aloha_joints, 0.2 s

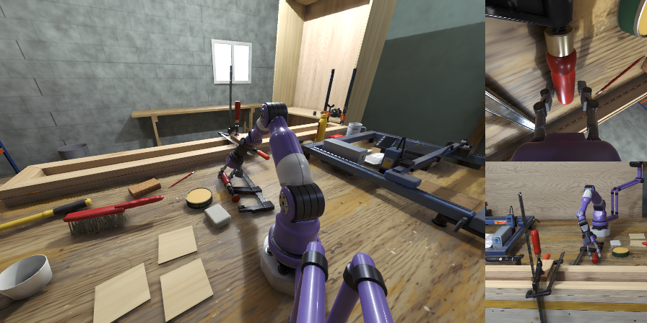R joints 60 46 86 -29 27 13, 318 -322 27, 51 -2 -86, 71 58 40, 39. Camera 28 312 438, 27 -86 -43, -95 -30 0
[1.046, 0.800, 1.500, -0.500, 0.478, 0.232, 0.48]

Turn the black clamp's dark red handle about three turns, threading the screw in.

[1.046, 0.800, 1.500, -0.500, 0.478, 0.232, 0.32]
